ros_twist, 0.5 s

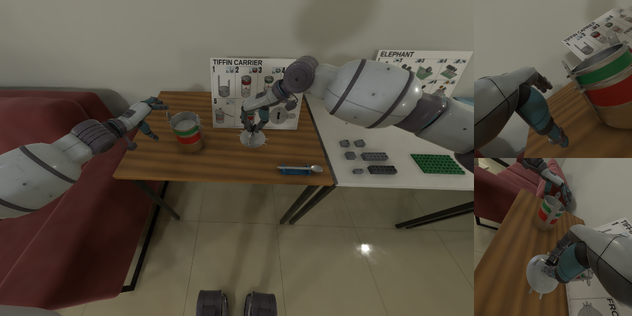R 700 -37 119, 0 0 -100, 32 95 0, 8, tips 22 42 153, 29 71 154, 6 70 154. L 745 370 93, 55 -16 -82, -79 22 -57, 119, tips 22 14 151, 29 -128 154, 5 -130 155. Base. Head 3 54. Camera 226 4 561, 59 3 -81, 5 -100 0

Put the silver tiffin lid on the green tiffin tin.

right_twist: {linear: {x: 0.001, y: 0.020, z: 0.117}, angular: {x: 0.00, y: 0.00, z: 0.02}}
right_gripper: {position: 0.000}
right_thumb: {thumb_x: 0.000, thumb_y: 0.000, thumb_z: 0.000}
right_index: {index_x: 0.000, index_y: 0.000, index_z: 0.000}
right_middle: {middle_x: 0.000, middle_y: 0.000, middle_z: 0.000}
left_twist: {linear: {x: 0.000, y: 0.000, z: 0.000}, angular: {x: 0.00, y: 0.00, z: 0.00}}
left_gripper: {position: 0.119}
left_thumb: {thumb_x: 0.000, thumb_y: 0.000, thumb_z: 0.000}
left_index: {index_x: 0.000, index_y: 0.000, index_z: 0.000}
left_middle: {middle_x: 0.000, middle_y: 0.000, middle_z: 0.000}
cmd_vel: {linear: {x: 0.000, y: 0.000}, angular: {z: 0.000}}
head: {pan: 0.00, tilt: 0.00}
